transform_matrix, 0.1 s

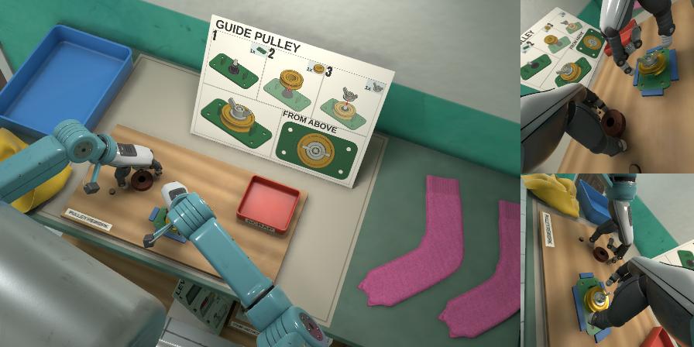R 460 59 52, 0 0 -100, 80 60 0, 40, tips 15 9 125, 15 84 125, 7 44 74. L 530 176 30, 0 0 -100, -67 74 0, 41, tips 15 -9 125, 15 -85 126, 6 -44 74. Base. Camera -11 -212 1155, 50 10 -86, 31 -95 6
right matrix: -0.596 0.803 0.000 0.460 0.803 0.596 -0.002 0.059 -0.001 -0.001 -1.000 0.052; gripper: 0.040; thumb: 0.015 0.009 0.125; index: 0.015 0.084 0.125; middle: 0.007 0.044 0.074
left matrix: -0.742 -0.670 0.002 0.530 -0.670 0.742 0.000 0.176 -0.002 -0.001 -1.000 0.030; gripper: 0.041; thumb: 0.015 -0.009 0.125; index: 0.015 -0.085 0.126; middle: 0.006 -0.044 0.074
base: 0.000 0.000 0.000

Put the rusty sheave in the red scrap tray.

right matrix: -0.596 0.803 0.000 0.460 0.803 0.596 -0.001 0.059 -0.001 -0.001 -1.000 0.055; thumb: 0.015 0.009 0.124; middle: 0.007 0.044 0.073
left matrix: -0.742 -0.671 0.002 0.530 -0.671 0.742 0.001 0.176 -0.002 -0.001 -1.000 0.029
